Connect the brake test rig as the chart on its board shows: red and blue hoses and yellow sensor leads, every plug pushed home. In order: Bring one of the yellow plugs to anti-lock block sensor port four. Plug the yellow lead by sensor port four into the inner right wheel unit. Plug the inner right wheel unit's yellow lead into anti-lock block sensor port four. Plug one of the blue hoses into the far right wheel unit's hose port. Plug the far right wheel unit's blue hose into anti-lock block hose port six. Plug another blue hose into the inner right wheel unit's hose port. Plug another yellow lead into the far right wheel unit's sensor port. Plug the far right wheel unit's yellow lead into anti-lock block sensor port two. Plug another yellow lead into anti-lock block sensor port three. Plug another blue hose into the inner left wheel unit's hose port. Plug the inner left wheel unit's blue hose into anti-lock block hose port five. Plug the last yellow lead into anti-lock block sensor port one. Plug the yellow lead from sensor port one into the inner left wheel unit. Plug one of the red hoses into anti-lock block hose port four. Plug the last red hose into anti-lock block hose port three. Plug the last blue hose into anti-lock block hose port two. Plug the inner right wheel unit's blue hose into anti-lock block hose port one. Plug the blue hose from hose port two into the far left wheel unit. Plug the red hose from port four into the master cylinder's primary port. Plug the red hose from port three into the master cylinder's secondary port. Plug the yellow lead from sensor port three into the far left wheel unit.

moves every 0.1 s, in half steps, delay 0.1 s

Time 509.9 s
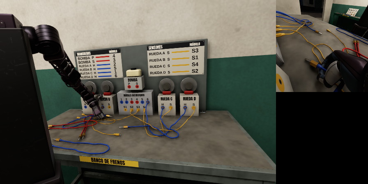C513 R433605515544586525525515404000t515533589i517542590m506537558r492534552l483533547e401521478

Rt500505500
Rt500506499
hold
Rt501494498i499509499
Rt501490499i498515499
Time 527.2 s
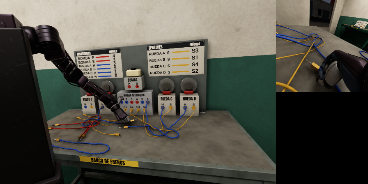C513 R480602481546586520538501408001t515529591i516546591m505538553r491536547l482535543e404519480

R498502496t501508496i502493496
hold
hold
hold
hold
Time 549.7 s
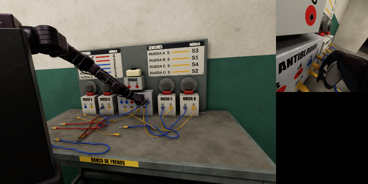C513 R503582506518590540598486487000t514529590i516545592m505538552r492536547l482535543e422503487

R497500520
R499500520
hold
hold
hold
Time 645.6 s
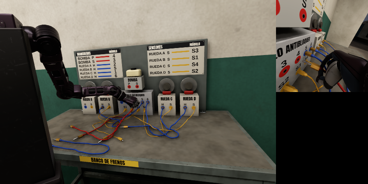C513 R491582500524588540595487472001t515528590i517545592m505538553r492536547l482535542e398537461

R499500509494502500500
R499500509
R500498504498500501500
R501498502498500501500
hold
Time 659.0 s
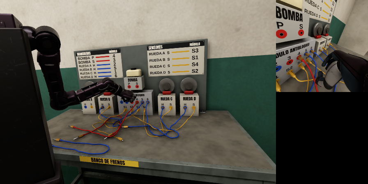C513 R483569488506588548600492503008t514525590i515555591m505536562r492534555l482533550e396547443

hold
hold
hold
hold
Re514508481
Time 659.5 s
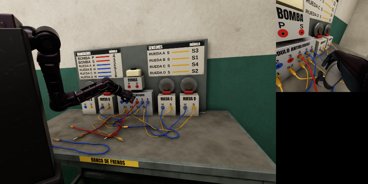C513 R483569487504588548600493505008t514525590i515555591m505536562r492534555l482533550e396548442

Re532522450
Re548528427
Re559526418
R499498498e568518417
Re574510421
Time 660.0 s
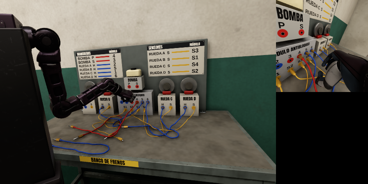C513 R483569487505588547600493504008t514525590i515555591m505536562r492534555l482533550e404552429

Re580502425
Re584496429
Re590486434
R495500493501494502500t500496500i500503500e581480435
R490504476499482503500e559478428
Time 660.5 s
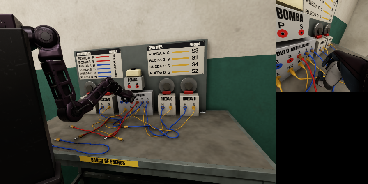C513 R483569487505588547600492504008t514525590i515555591m505536562r492534555l482533550e424553411

R482504462500470504500e538476422
R478502455499466503500e527474418
R476500456499464503500
R476500458498464501500
R478500461499464503500
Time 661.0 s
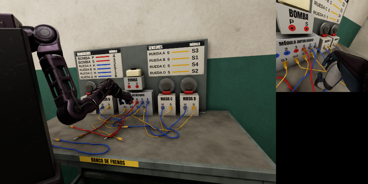C513 R478570478490589546595495530013t514522590i515558591m505537562r492534555l482533550e434546391

R479500463499464503500
R478500466499464503500
R478500466498466501500
R478500468498466501500
R480502471499464503500
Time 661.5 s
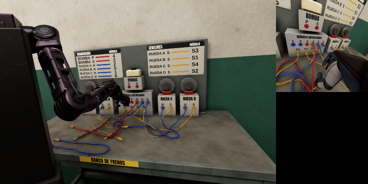C513 R473570468476589539582497557013t514522590i515558591m505537562r492534555l482533550e442535375

R479502474499464503500e543442468
R480502478498464501500
R479502480500464500500
R480504482499466503500
R479504485499466503500e547446498
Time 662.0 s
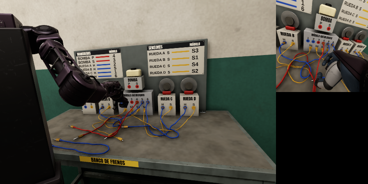C513 R469571462465589529560498580013t514522590i515558591m505537562r492534555l482533550e453520367

R480502489498466501500e537460507
R482502492498466501500e532470511
R483504496498466501500e528482517
R485506500499468503500e520494518
R487502501499472503500e510504515
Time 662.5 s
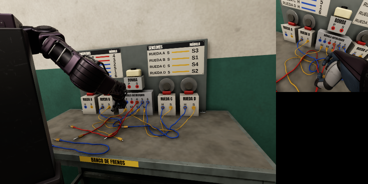C513 R465572459457589516534500594013t514522590i515558591m505537562r492534555l482533550e462511369

R490500502500480500500e505506511
R492500501
hold
hold
hold
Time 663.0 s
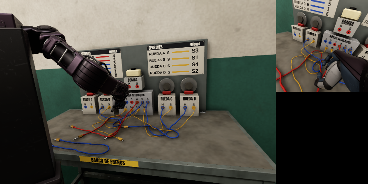C513 R463572459455589511524500597013t514522590i515558591m505537562r492534555l482533550e463511371

hold
hold
R495500504
hold
hold
R496500502498500501500
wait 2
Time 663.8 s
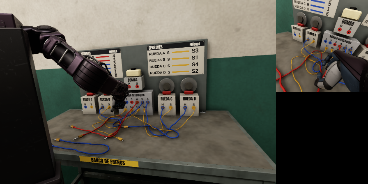C513 R463572460455589511524500597013t514522590i515558591m505537562r492534555l482533550e464512371

R486500497500492500500e490512497
R472502494500484500500e479526496
R455504490502476499500e471536497
R443506487500470500500e467540498
R438508486500466500500e471536503
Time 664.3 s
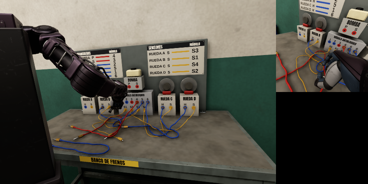C513 R458573459454589506514500599013t514522590i515558591m505537562r492534555l482533550e460516370

R439510488500464500500e486524508
R442514489500464500500e490522513
R442516491499464498500e489526515
R445518492500464500500e495522519
R448520493500464500500e505514522
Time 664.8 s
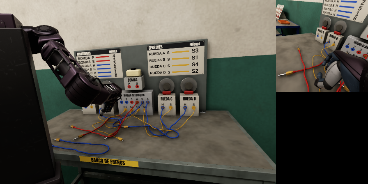C513 R444576455455589493484500599013t514522590i515558591m505537562r492534555l482533550e455523372

R448522493500464500500e511510526
R449524492499464498500e511512526
R452526494499466498500
R453530495499466498500
R454536497500464500500
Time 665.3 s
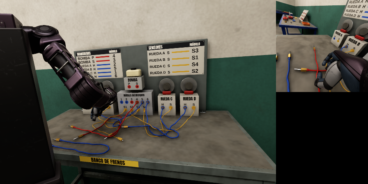C513 R431582453460589479454500589013t514522590i515558591m505537562r492534555l482533550e456527378

R454540499500464500500
R455544501502466499500
R459544499501466497500e506518547
R467538498499472498500e508512542
R477528501499480498500
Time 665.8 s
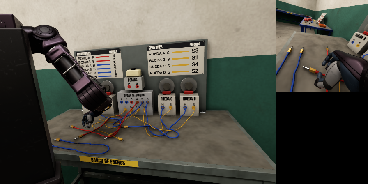C513 R420592452468589468429500571013t514522590i515558591m505537562r492534555l482533550e458532388

R486516502500490500500
hold
hold
hold
R498502501
R498508501
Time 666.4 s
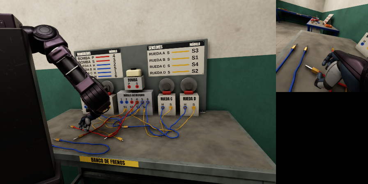C513 R417596452472589465423500564013t514522590i515558591m505537562r492534555l482533550e458533393

R496512502500502500500
R494512502
R494512502500502500500
R496512502499504498500
R496512502
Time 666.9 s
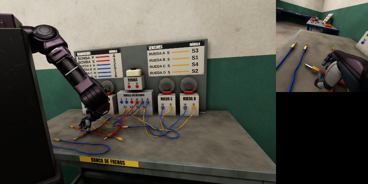C513 R417599452471589466424500565013t514522590i515558591m505537562r492534555l482533550e457534393

R496510502
R496510502500502500500
R496512502
R496512502
R496510502
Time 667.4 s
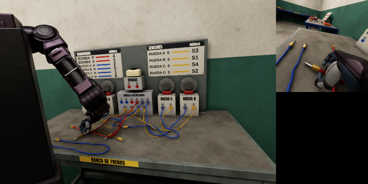C513 R417602452471589466425501566013t514522590i515558591m505537562r492534555l482533550e455536393

R498508501
R498508501
R498506501
R497506499
R497506499
